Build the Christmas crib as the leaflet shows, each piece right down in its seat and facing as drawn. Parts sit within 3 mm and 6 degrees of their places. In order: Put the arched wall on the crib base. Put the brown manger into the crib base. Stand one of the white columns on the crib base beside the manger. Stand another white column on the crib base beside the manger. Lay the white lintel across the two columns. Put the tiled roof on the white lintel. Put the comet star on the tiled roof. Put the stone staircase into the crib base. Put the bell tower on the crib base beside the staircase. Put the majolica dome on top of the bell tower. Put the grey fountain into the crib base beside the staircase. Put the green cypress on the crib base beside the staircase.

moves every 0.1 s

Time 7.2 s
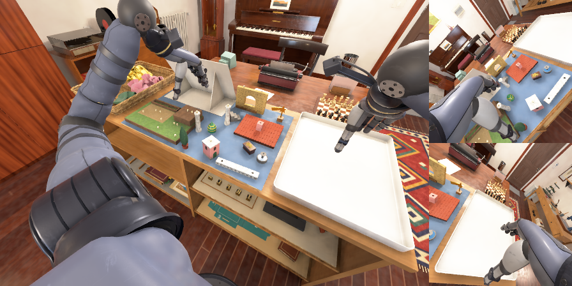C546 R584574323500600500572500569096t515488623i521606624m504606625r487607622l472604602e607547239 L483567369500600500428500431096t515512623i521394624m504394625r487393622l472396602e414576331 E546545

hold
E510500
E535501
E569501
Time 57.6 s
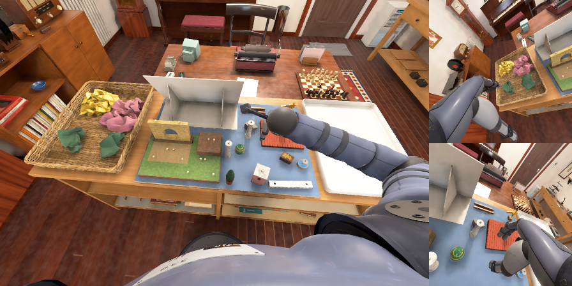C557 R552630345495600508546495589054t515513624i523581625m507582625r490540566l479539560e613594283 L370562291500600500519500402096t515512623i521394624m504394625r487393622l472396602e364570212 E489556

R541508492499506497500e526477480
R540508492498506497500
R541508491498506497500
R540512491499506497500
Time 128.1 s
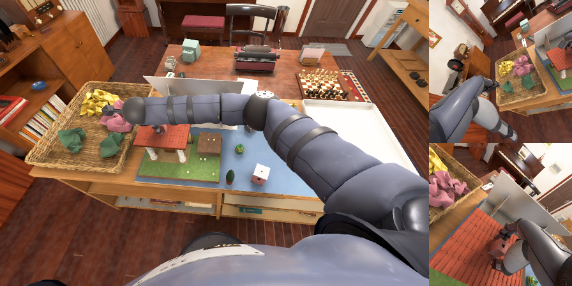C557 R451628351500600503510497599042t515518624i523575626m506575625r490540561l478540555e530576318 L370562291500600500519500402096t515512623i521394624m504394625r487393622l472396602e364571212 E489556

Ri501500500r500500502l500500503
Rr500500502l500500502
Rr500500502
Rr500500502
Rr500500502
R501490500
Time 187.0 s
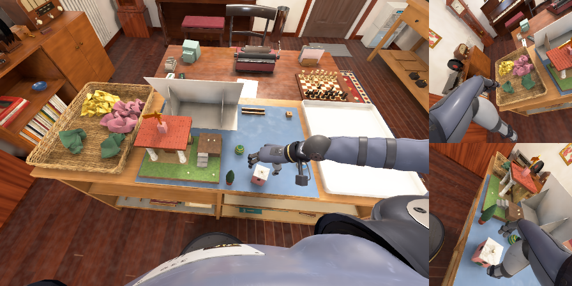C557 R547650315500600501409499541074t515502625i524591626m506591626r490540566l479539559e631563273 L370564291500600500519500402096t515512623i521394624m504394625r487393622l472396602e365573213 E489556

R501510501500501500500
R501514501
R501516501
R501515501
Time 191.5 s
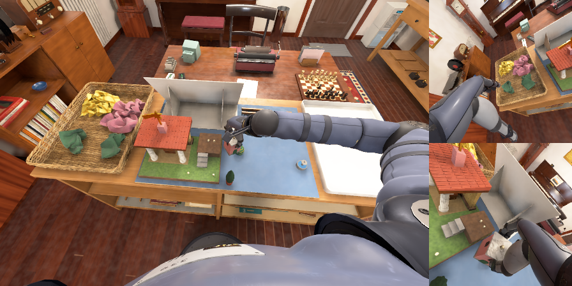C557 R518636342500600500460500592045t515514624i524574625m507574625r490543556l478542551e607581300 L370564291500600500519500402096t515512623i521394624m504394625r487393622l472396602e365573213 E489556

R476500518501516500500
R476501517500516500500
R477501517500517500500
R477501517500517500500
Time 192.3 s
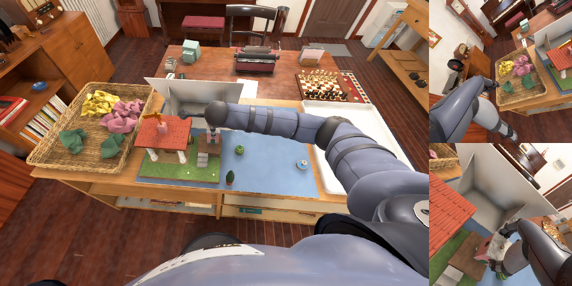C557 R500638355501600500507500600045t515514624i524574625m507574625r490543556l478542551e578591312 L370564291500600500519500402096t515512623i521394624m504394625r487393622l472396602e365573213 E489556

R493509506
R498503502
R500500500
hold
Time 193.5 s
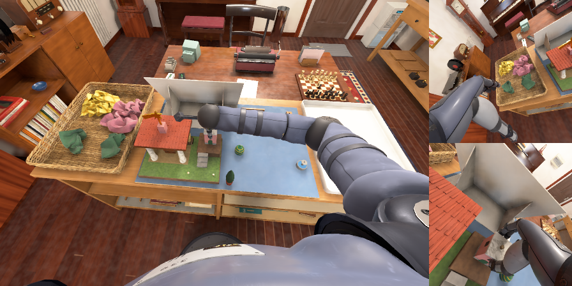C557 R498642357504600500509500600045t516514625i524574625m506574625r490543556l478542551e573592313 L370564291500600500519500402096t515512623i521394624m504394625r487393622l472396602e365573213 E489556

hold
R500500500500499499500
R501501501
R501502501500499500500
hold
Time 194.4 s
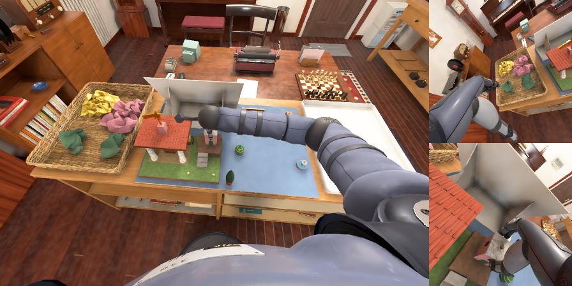C557 R498644357504600500508500600045t516514625i523574625m506574625r490543556l478542551e573593312 L370564291500600500519500402096t515512623i521394624m504394625r487393622l472396602e365573213 E489556

R500502500
R500502500
R500502500
R500502499
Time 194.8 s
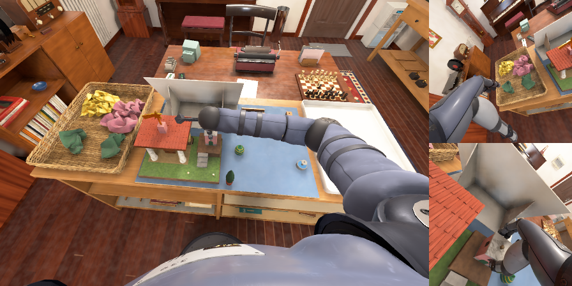C557 R498645357504600500508500600045t516514625i523574625m506574625r490543556l478542551e573593312 L370564291500600500519500402096t515512623i521394624m504394625r487393622l472396602e365573213 E489556

R500502499
R500502500
R501502500
hold
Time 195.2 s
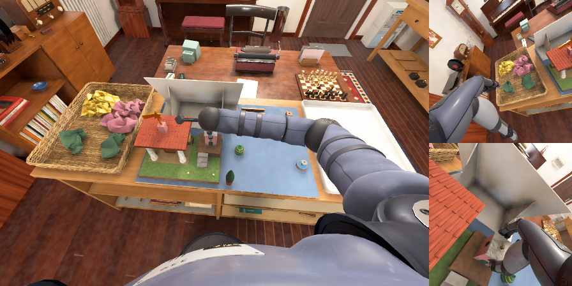C557 R498645357504600500508500600045t515514624i523574625m506574625r490543556l478542551e573593312 L370564291500600500519500402096t515512623i521394624m504394625r487393622l472396602e365573213 E489556

hold
Rt500512499i500494499m500494499
Rt500504500i500498500m500498500
Rt500499500i500501500m500501500
Rt500498500i500502500m500502500
R500502499t500497500i500503500m500503500
Rt500496500i500504500m500504500
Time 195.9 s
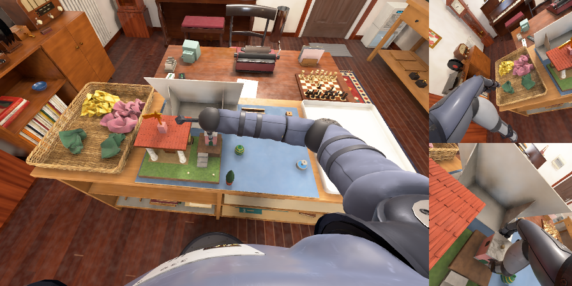C557 R498646357504600500508500600050t515511625i524576626m506576625r490543556l478542551e573593312 L370564291500600500519500402096t515512623i521394624m504394625r487393622l472396602e365573213 E489556

R500500500t500490500i500513500m500513500r500498504l500498504
Rt500494500r500499503l500499503
Rr500498506l501498505
Rr500499504l500500503
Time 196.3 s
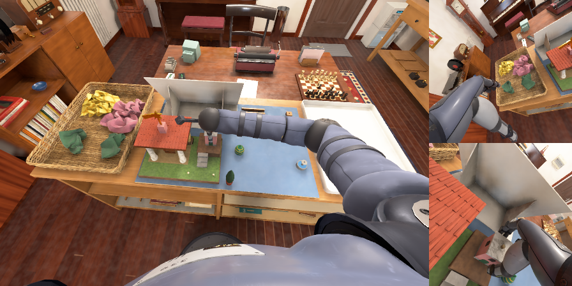C557 R498646357504600500508500600070t515504625i524589626m506589625r490541560l478540555e573594312 L370564291500600500519500402096t515512623i521394624m504394625r487393622l472396602e365573213 E489556

Rr500500504l500500503
Rr500500502l500500502
Rr500500502
Rr500500502l500500501
Rr500500502l500500501
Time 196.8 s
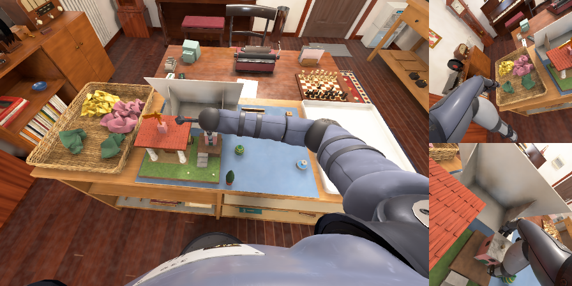C557 R498646357504600500508500600071t515504625i524589626m506589625r490541565l478540558e573593312 L370564291500600500519500402096t515512623i521394624m504394625r487393622l472396602e365573213 E489556

R500498500r500499501l501499502
R500489500l501499501
R500478500
R500474500
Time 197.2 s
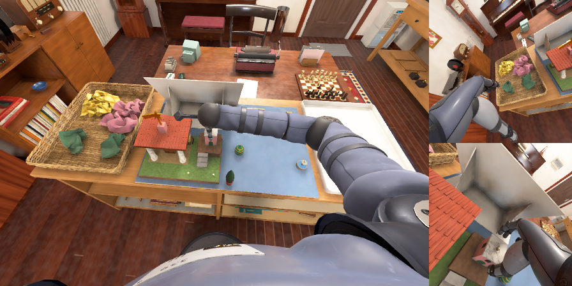C557 R498640357504600500508500600071t515504625i524589626m506589625r490540566l479539559e573592313 L370564291500600500519500402096t515512623i521394624m504394625r487393622l472396602e365573213 E489556

R501475500e501488507
R501484500
hold
hold
hold
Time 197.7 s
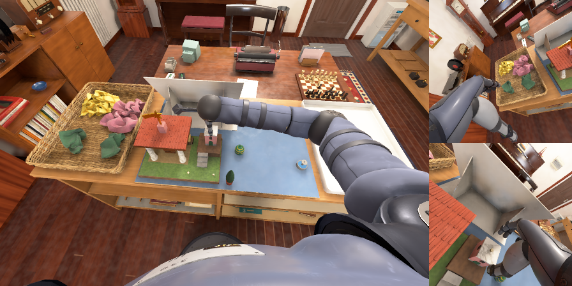C557 R498634357504600500508500600071t515504625i524589626m506589625r490540566l479539559e574588314 L370564291500600500519500402096t515512623i521394624m504394625r487393622l472396602e365573213 E489556

R507500498499493500500t500502500m500499500
R515500497499486500500t500507500i500497500m500496500r500500499l500500499
R520501497500484501500t500502500i500499500m500499500r500501500l500501500
R521501497500484502500t500499500r500500501l500500501
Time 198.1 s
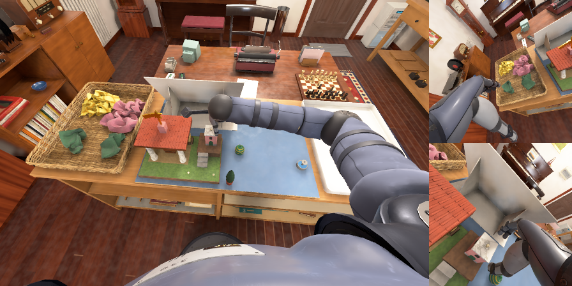C557 R503634356504600500492500600064t515508625i524587626m506587625r490540565l479539559e583587312 L370564291500600500519500402096t515512623i521394624m504394625r487393622l472396602e365573213 E489556

R520501497500484501500r500500501l500500501
R519501498500484501500
R518501497499484501500
R519500497499484501500
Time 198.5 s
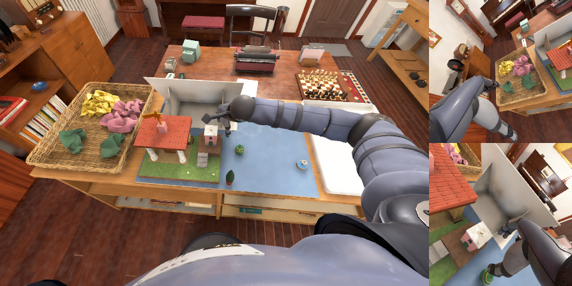C557 R512635355503600500468500595068t515506625i524588626m506588625r490540566l479539560e596583307 L370564291500600500519500402096t515512623i521394624m504394625r487393622l472396602e365573213 E489556

R519500497500484501500e526486488
R518501498500484502500
R516502498499484501500
R514504498499484501500
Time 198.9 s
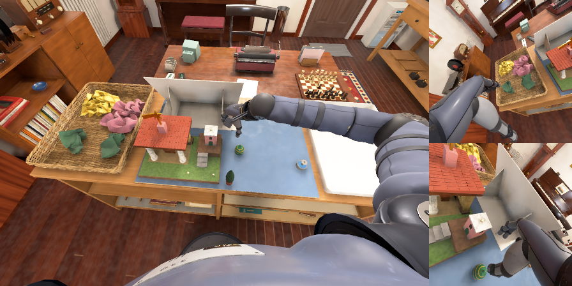C557 R519635354501600500446500584068t515505625i524588626m506588625r490540566l479539560e606578302 L370564291500600500519500402096t515512623i521394624m504394625r487393622l472396602e365573213 E489556

R512505498500484501500
R512506498500484501500
R512508498500484500500
R511511498500484500500
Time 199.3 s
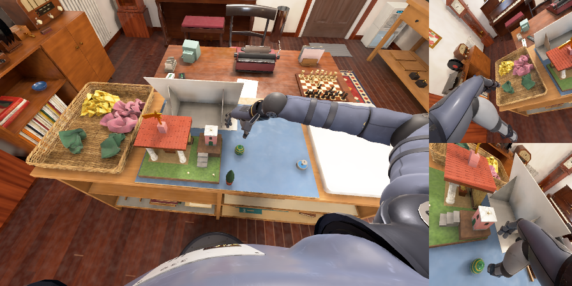C557 R524638352500600501427500568068t515505625i524588626m506588625r490540566l479539560e612575298 L370564291500600500519500402096t515512623i521394624m504394625r487393622l472396602e365573213 E489556

R510513498500484500500
R508513498500484500500
R507513499500484500500
R506512499500484500500
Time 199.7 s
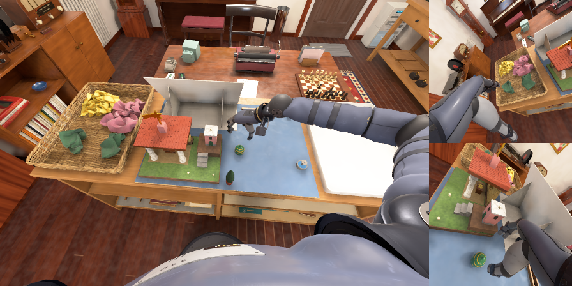C557 R528643352500600501413500549068t515505625i524588626m506588625r490540566l479539560e613574297 L370564291500600500519500402096t515512623i521394624m504394625r487393622l472396602e365573213 E489556

R505512499500484500500
R505512499500484500500
R505515499500486500500
R504521499500490500500e494507503
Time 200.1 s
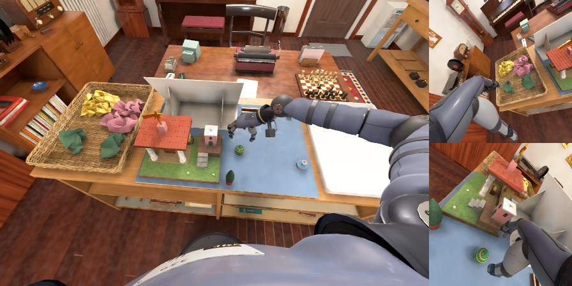C557 R530649351500600500404500528068t515505625i524588626m506588625r490540566l479539560e611576298 L370564291500600500519500402096t515512623i521394624m504394625r487393622l472396602e365573213 E489556

R501528499500494500500
R499531500
R499521500
hold
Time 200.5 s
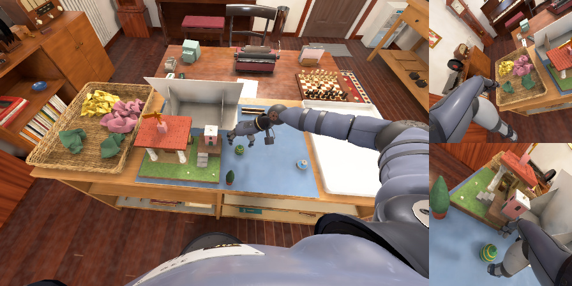C557 R530660351500600500403500523068t515505625i524588626m506588625r490540566l479539560e608581299 L370564291500600500519500402096t515512623i521394624m504394625r487393622l472396602e365573213 E489556

R500500500
hold
R500501499
R500506500
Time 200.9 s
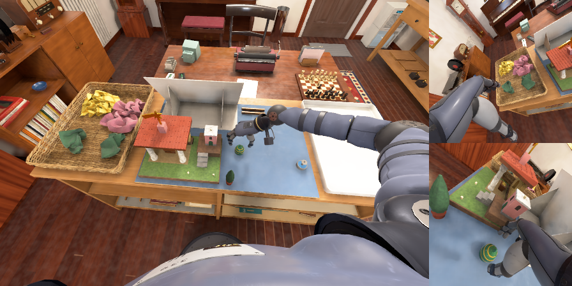C557 R530661351500600500403500523068t515505625i524588626m506588625r490540566l479539560e608581299 L370564291500600500519500402096t515512623i521394624m504394625r487393622l472396602e365573213 E489556

R500511500
R500513501
R500514501
R501514500
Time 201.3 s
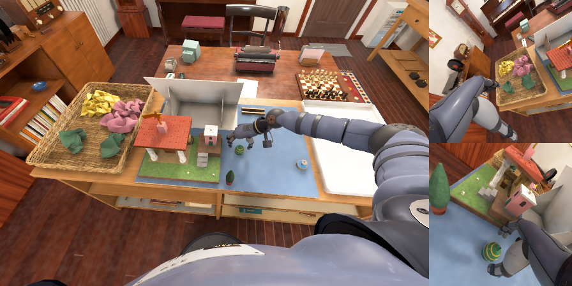C557 R530666351500600500403500523068t515505625i524588626m506588625r490540566l479539560e606584299 L370564291500600500519500402096t515512623i521394624m504394625r487393622l472396602e365573213 E489556

R501513500
R501513500
R500513500
R500508500
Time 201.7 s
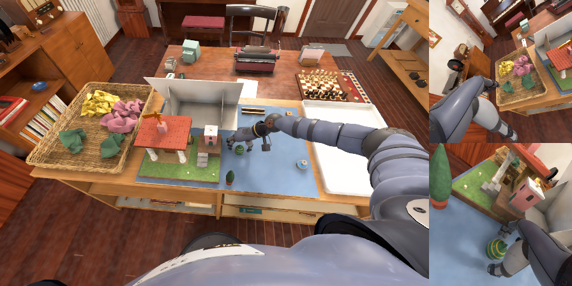C557 R530672352500600500403500523068t515505625i524588626m506588625r490540566l479539560e604587299 L370564291500600500519500402096t515512623i521394624m504394625r487393622l472396602e365573213 E489556

hold
hold
Rt500503500i500497500m500496500
Rt500504500i500496500m500495500
Rt500504500i500496500m500495500
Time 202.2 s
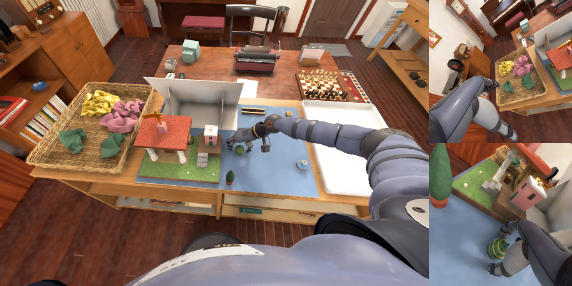C557 R530673351500600500403500523063t515508625i524585626m506585625r490540566l479539560e604588299 L370564291500600500519500402096t515512623i521394624m504394625r487393622l472396602e365573213 E489556

Rt500504500i500496500m500495500
Rt500504500i500496500m500495500
Rt500504500i500495500m500495500
Rt500504500i500495500m500495500
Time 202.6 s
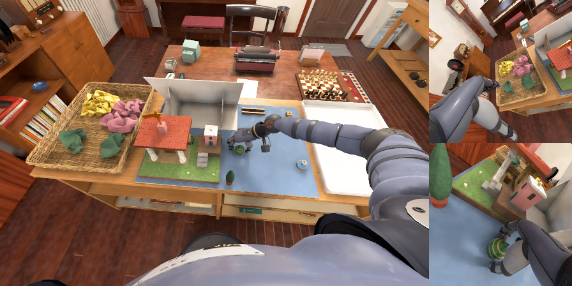C557 R530672351500600500403500523052t515512625i524580626m506579625r490540566l479539560e604588299 L370564291500600500519500402096t515512623i521394624m504394625r487393622l472396602e365573213 E489556

Rt500504500i500495500m500495500
Rt500504500i500494500m500495500
Rt500504500i500494500m500495500
Rt500504500i500494500m500495500
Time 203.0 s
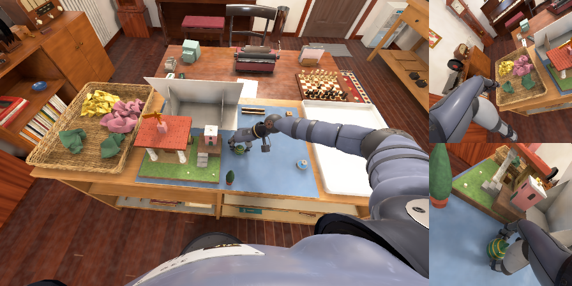C557 R530672351500600500403500523042t515516625i524574626m506573625r490540566l479539560e604588299 L370564291500600500519500402096t515512623i521394624m504394625r487393622l472396602e365573213 E489556

Rt500501500i500499500m501500500
Rt500506499i500498499m500499499r500500499l500500499
Rt500511498i499496499m500497499r500500497l500500497
Rt501513498i499494499m500495499l501500497
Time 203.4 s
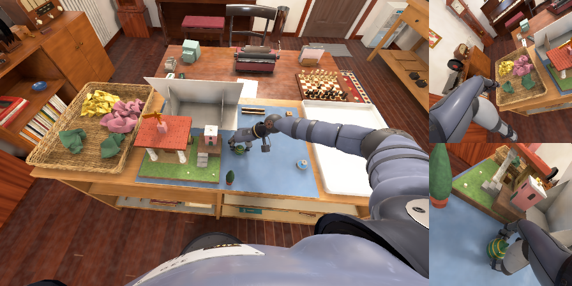C557 R530672351500600500403500523040t515518624i524573625m506572625r490540564l479539558e604588299 L370564291500600500519500402096t515512623i521394624m504394625r487393622l472396602e365573213 E489556

Rr500500497
Rt501512498i499492498m500493498r500500497l501501497
Rr500500497
Ri499493499r500500497l500500498
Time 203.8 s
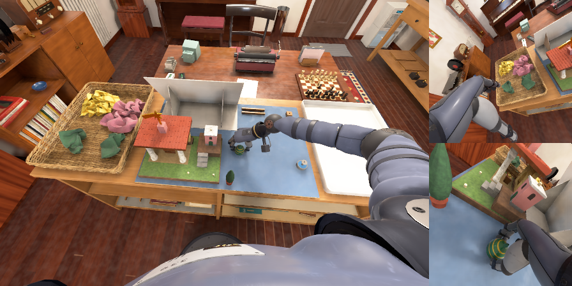C557 R530672351500600500403500523039t515518624i524572625m506571625r490540561l479540555e604588299 L370564291500600500519500402096t515512623i521394624m504394625r487393622l472396602e365573213 E489556

R500498500r500500497l500500498
R500488500
R500476500e508485502
R500470500r500501498l500501498
